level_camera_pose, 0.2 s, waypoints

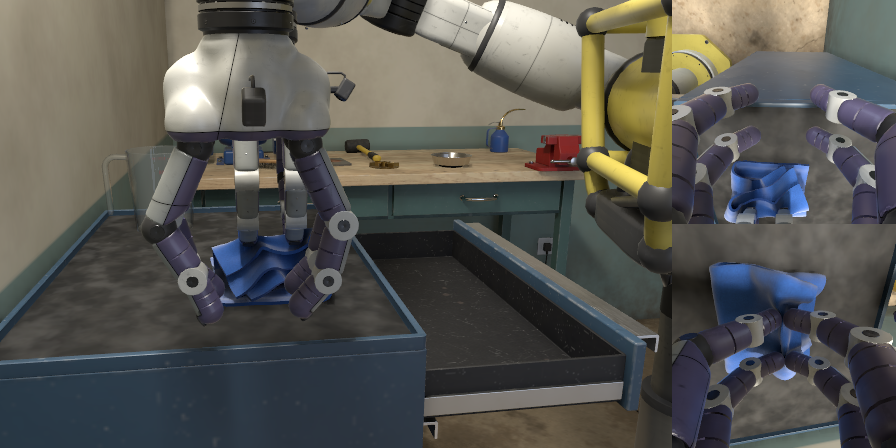R -85 200 775, 2 99 -17, 16 -17 -97, 1, tips 29 -15 232, 29 12 232, -29 13 231, -29 -12 231. L -79 206 568, 0 100 0, -99 0 -16, 60, tips 29 43 235, 29 -43 235, -29 -43 234, -29 43 235. Camera 1242, 0 24 97, 100 0 0
R479550444502599483516483403001t500500500i500500500m500500500r500500500 L480551392500600500401500484060t500500500i500500500m500500500r500500500

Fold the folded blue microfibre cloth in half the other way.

R478548446504597478515478404000t500523489i500465482m500466482r500534482 Lm500500501
